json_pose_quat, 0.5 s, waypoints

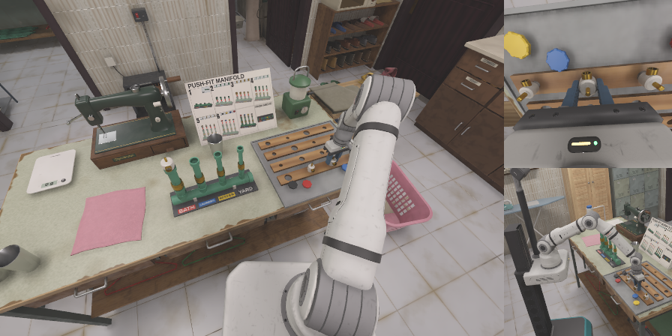R 649 -206 45, 0 0 -100, -37 93 0, 33. Camera -1 151 805, 62 1 -78, 1 -100 0
{"arm": {"position": [0.649, -0.206, 0.045], "rotation": [0.001, 0.187, -0.982, -0.002], "gripper": 0.033}}

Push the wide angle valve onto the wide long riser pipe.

{"arm": {"position": [0.649, -0.205, 0.071], "gripper": 0.022}}
